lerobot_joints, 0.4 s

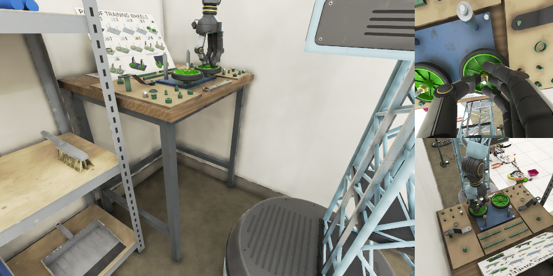R joints -1 41 -32 115 39 35 50, 594 -249 883, 0 0 -100, -31 -95 0, 13, tips 0 -18 175, 30 4 176, 0 18 178, -30 7 176. Torso joints 530. Base. Camera 146 586 1012, 40 -78 -49, -88 -48 3
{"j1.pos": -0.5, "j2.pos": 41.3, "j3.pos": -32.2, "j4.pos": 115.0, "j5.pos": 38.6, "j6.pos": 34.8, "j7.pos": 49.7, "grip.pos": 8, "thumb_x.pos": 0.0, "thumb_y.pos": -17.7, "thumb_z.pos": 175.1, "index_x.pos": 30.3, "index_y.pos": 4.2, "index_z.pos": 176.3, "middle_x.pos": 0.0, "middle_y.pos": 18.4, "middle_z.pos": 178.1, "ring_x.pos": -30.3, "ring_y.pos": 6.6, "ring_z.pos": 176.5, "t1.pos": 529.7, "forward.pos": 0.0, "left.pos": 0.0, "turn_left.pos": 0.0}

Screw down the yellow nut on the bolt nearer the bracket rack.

{"j1.pos": -0.8, "j2.pos": 41.5, "j3.pos": -32.6, "j4.pos": 114.9, "j5.pos": 39.1, "j6.pos": 34.9, "j7.pos": 51.4, "grip.pos": 0, "thumb_x.pos": 0.0, "thumb_y.pos": -15.3, "thumb_z.pos": 174.8, "index_x.pos": 30.3, "index_y.pos": 4.7, "index_z.pos": 177.3, "middle_x.pos": 0.0, "middle_y.pos": 15.5, "middle_z.pos": 177.7, "ring_x.pos": -30.3, "ring_y.pos": 7.1, "ring_z.pos": 177.5, "t1.pos": 529.5, "forward.pos": 0.0, "left.pos": 0.0, "turn_left.pos": 0.0}
